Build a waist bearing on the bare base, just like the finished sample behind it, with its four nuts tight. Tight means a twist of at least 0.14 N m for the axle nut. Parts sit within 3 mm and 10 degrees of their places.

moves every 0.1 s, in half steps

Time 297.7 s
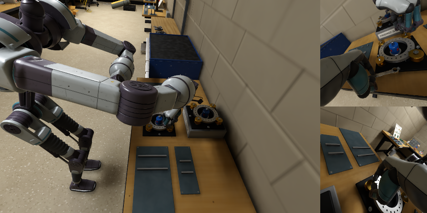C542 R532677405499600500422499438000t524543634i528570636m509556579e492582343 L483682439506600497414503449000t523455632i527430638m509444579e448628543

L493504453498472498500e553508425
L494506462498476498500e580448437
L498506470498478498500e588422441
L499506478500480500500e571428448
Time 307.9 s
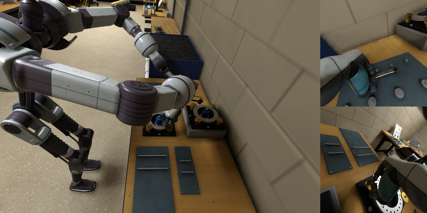C542 R531677405499600500422499438000t524543634i528570636m509556579e492582343 L543690508502597475401499488000t524458634i527431636m509444579e436576574

L488500501t500501500i500499500
L490500499
L492500498t500502499i500498499
L496500500
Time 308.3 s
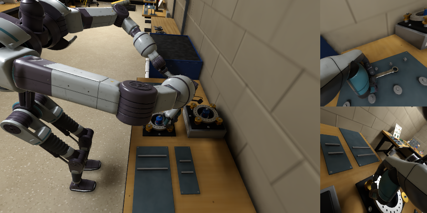C542 R531677405499600500422499438000t524543634i528570636m509556579e492582343 L541690508502597475401499488002t524459634i527429636m509444579e434576575

Lt500505500i499494500m500500501
L498502502t500506500i499491500m500501506
Lt500504500m500502509
Lt500501499m500502509
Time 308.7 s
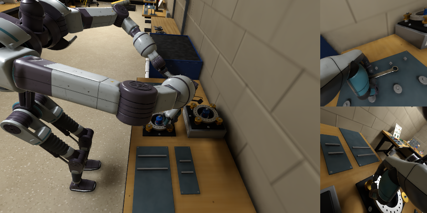C542 R531677405499600500421499438000t524543634i528570636m509556579e492582343 L541690508502597475401499488010t524464634i526421636m509446586e434576576

L500498500m500500507
L500492500t500503500i499497500m500500505
L500482500t500505500i499495499
L500476500502502500500m500500502
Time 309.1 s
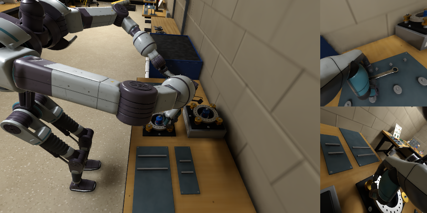C542 R531677405499600500422499438000t524543634i528570636m509556579e492582343 L541688508502597475401499488015t524467633i526417635m509446592e433576576

L500474504506504500500
L501478518514506501500
L500482534520508499500
L501488548522510499500
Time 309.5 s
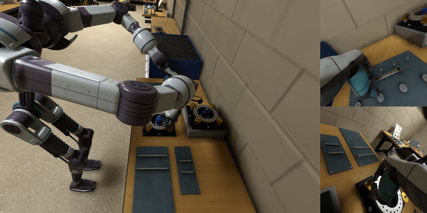C542 R531677405499600500421499438000t524543634i528570636m509556579e492582343 L541683513501599485400500492017t524468633i525415635m509446592e432572577

L501498556524510501500e492494506
L503504552522510501500
L501508542518508501500
L500512528512504501500
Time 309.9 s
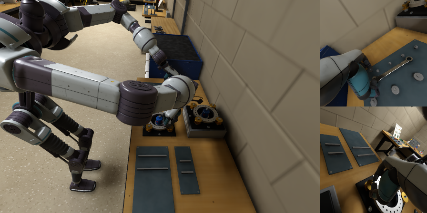C542 R531677405499600500422499438000t524543634i528570636m509556579e492582343 L541684524500600499400500499017t524468633i525415635m509446592e431571578

L499514514
L500510504
hold
hold
L500500500
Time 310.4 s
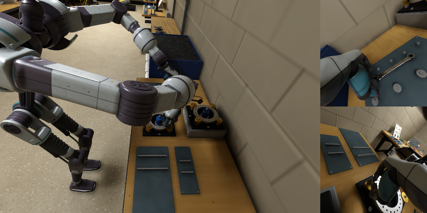C542 R531677405499600500422499438000t524543634i528570636m509556579e492582343 L541686525500600500400500499017t524468633i525415635m509446592e431572578

L500502500
L500506500
L500510500
L500516500
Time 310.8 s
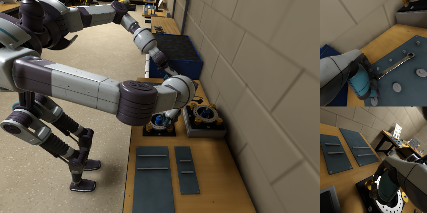C542 R531677405499600500422499438000t524543634i528570636m509556579e492582343 L541687525500600500400500499017t524468633i525415635m509446592e431572577

L500518500
L500516500
L500512500
L500506500502502500500
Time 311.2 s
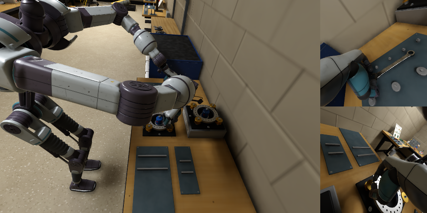C542 R531677405499600500422499438000t524543634i528570636m509556579e492582343 L541690525500600500400500499017t524468633i525415635m509446592e432574577

hold
L500500502500500500500
hold
hold
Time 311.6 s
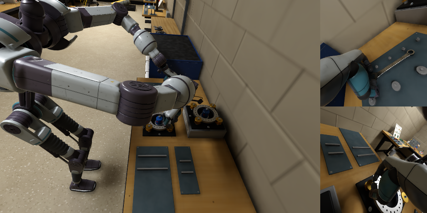C542 R531677405499600500422499438000t524543634i528570636m509556579e492582343 L541690525500600501400500499017t524468633i525415635m509446592e432574577

hold
Lt500497500i500503500
Lt501495500i501505500
hold
Lt500497500i500505500
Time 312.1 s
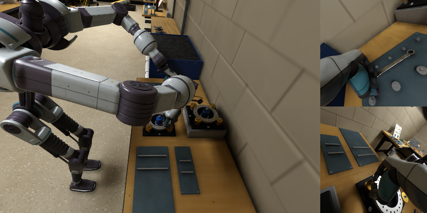C542 R531677405499600500422499438000t524543634i528570636m509556579e492582343 L541690525500600501400500499011t524464633i526419635m509446592e432574577

Lt500503500i500505500
Lt500502500i500501500
Lt500499499i500502499m500500498
Li500500499m500500496
